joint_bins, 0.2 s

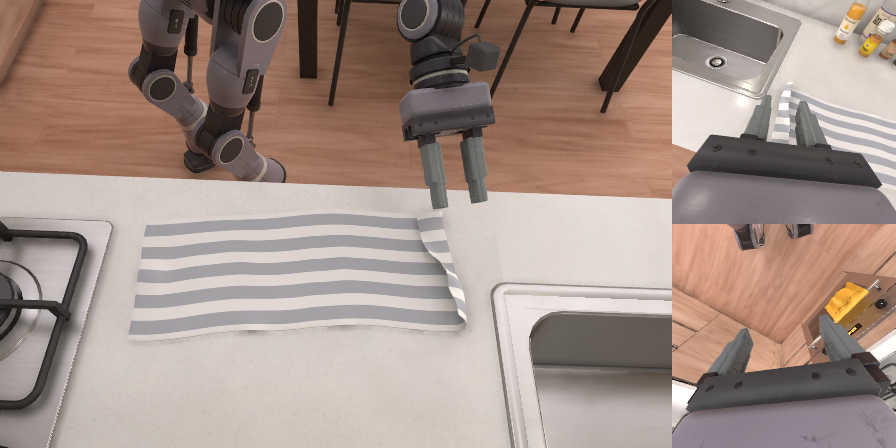R joints 114 7 -79 91 -66 103 -90, 340 12 605, 0 0 -100, 0 100 0, 94. L joints 38 124 -88 82 -10 -5 -39, 185 870 483, 46 73 -50, 84 -54 -1, 36. Torso joints 374. Camera 533 1007 972, -38 -36 -85, -73 69 3

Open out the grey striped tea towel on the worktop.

128 128 128 128 128 128 128 255 88 107 153 109 144 122 133 24 128
